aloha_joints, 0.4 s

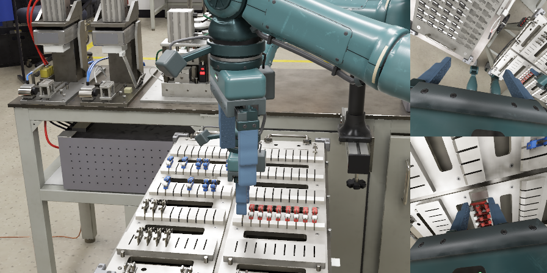R joints 95 43 -123 103 -93 60 79, 437 -213 843, 0 0 -100, -32 -95 0, 39. L joints 100 31 -81 77 -85 106 -133, 530 174 1118, 0 0 -100, 0 -100 0, 110. Torso joints 415. Base. Camera 681 889 1432, -14 -92 -37, -99 16 -2
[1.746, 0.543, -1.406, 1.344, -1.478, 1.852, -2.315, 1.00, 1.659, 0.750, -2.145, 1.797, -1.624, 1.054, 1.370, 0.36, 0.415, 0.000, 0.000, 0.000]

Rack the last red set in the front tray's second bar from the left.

[1.746, 0.543, -1.406, 1.343, -1.478, 1.852, -2.315, 1.00, 1.631, 0.735, -2.149, 1.773, -1.640, 1.035, 1.370, 0.48, 0.415, 0.000, 0.000, 0.000]
